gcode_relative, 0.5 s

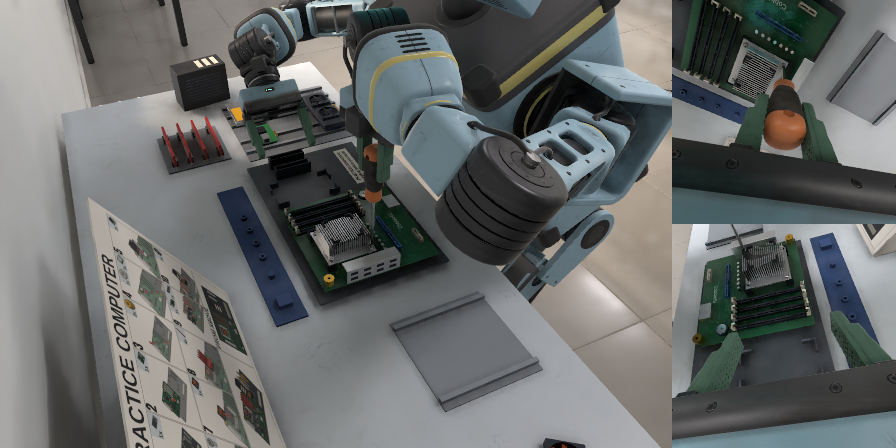R 397 -137 131, 0 82 -57, 100 1 0, 90. L 331 102 216, 0 0 -100, -26 96 0, 31. Base. Camera 659 735 732, -29 -69 -66, -92 40 -2

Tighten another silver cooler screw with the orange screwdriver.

T2 G91 G1 X-0.4 Y-0.5 Z0.1 A0.0 B0.0 C49.1 S0.0
